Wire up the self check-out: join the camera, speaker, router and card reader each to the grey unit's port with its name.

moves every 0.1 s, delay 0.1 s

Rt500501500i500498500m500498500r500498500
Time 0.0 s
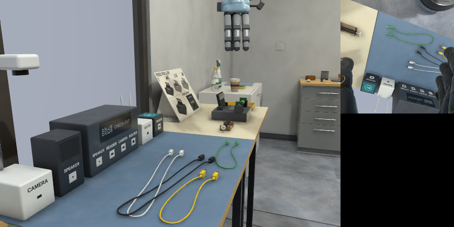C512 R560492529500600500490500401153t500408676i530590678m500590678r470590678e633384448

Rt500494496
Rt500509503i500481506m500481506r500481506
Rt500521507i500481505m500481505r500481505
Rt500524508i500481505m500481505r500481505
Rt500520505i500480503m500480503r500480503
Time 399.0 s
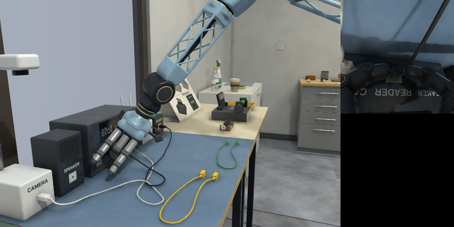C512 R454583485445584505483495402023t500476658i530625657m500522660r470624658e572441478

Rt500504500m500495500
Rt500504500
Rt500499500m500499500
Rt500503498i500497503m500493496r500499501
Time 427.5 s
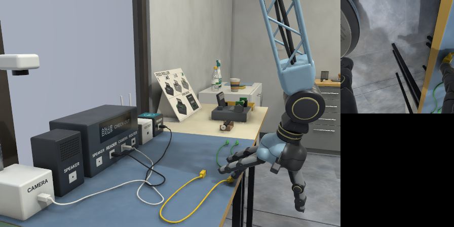C512 R567590437486594532417471547153t500407676i530625657m500591678r470625656e544416393

R501504500
Rm500498501
hold
Rm500497501
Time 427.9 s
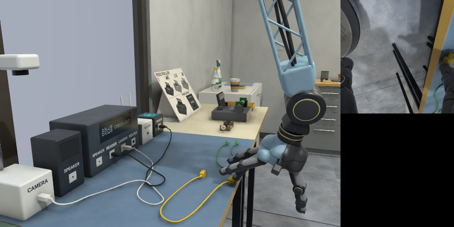C512 R567590437486594532416472547153t500407676i530625657m500590678r470625656e544417393

Rm500497501
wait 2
R499499500
R499497500
R500495500m500498501
R500493501m500501500
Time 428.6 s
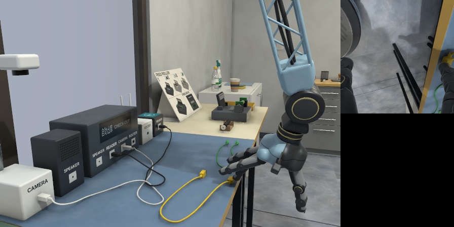C512 R567589437487594532416473547153t500407676i530625657m500588679r470625656e545415394

R500492500m500503499
R496492502
R491492505500499500500
R484491510
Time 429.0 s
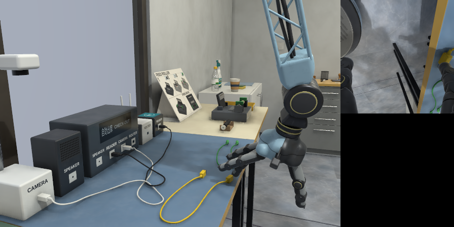C512 R565586438487594531416473547153t500407676i530625657m500590679r470625656e547411394

R478491514500498500500
R476493515500498500500
R477497514500498500500
R478499514500498500500
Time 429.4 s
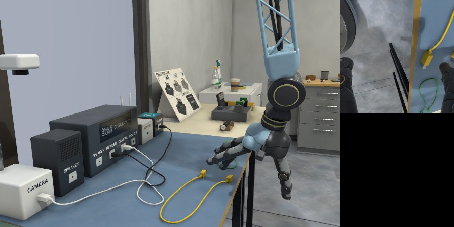C512 R556583443487594531415473545153t500407676i530625657m500590679r470625656e550406397

R479500514
R481502513500498500500
R482503511
R485504509500498501500
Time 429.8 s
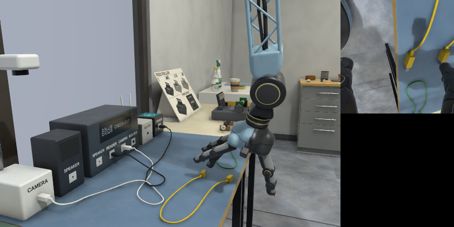C512 R548584448486594531414474543153t500407676i530625657m500590679r470625656e549407401

R488503507
R492503505
hold
hold
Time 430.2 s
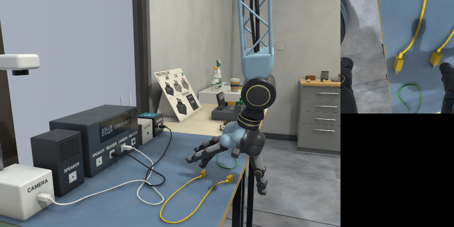C512 R545585450485594530413473542153t500407676i530625657m500590679r470625656e549408403

hold
R501501500
R500503500
R500505500
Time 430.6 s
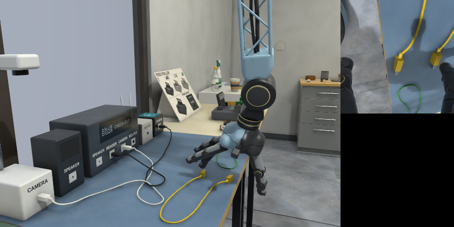C512 R545585450485594530413473542153t500407676i530625657m500590679r470625656e548408403

R500505499
R501506499500501500500
R500506500
R500505501
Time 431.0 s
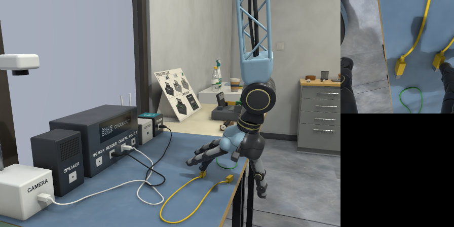C512 R545588450485594530414473543153t500407676i530625657m500590679r470625656e547410403

R500504500
Rm500499500
R501503500
R502502499m500497501
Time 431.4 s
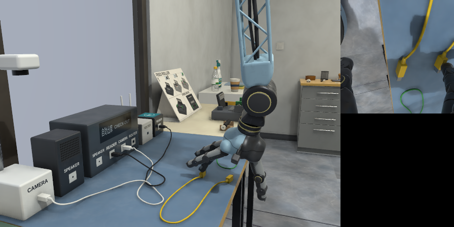C512 R545589450484594531414472543153t500407676i530625657m500593677r470625656e546412403

R503501499
R503500498
R504500498m500495502
R504500498
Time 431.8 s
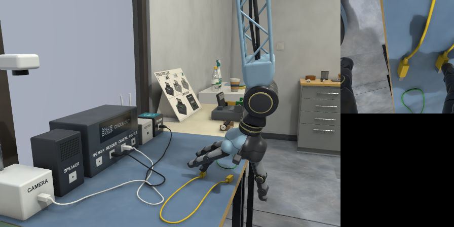C512 R546589450485594531414472543153t500407676i530625657m500593677r470625656e546412402

R504501498m500494502
R503501499
R503501499m500493503
R503501498
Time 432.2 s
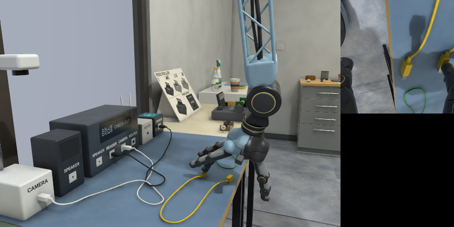C512 R547589449484594531414472543153t500407676i530625657m500592677r470625656e546412402

R504502498m500493503
R504502498m500493503
R503502499
R503502499
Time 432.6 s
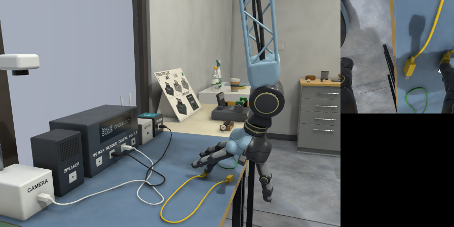C512 R549589448484594531414471543153t500407676i530625657m500590678r470625656e546412402

R503503498
R503503498
R503503499
R503504499
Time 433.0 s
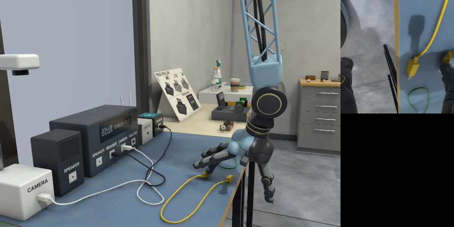C512 R550589448484594531414471543153t500407676i530625657m500590678r470625656e546412402

R502504499
R501504499
Rm500499500
R500502500
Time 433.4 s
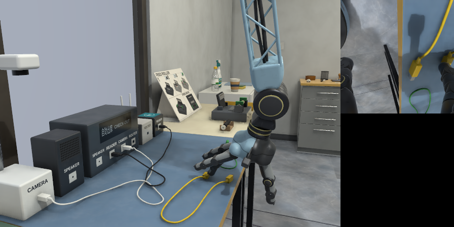C512 R551590447484594531414471543153t500407676i530625657m500589678r470625656e545413402

hold
Rm500498501
R500501500m500499501
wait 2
R498501501
hold
R497500502m500498500
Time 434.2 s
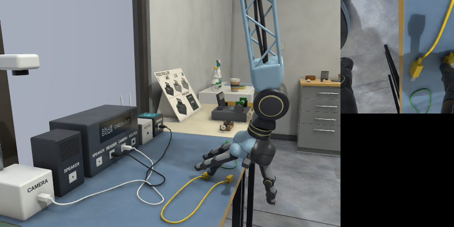C512 R551590447484594531414472543153t500407676i530625657m500590678r470625656e545414402

R496500502
R495501502
R495501501m500499500
R495501501
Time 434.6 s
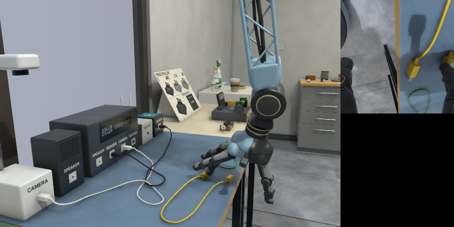C512 R549590448485594531414472543153t500407676i530625657m500590678r470625656e545413402

R495500501m500499501
R495501501
R495501501
R495500501m500499501
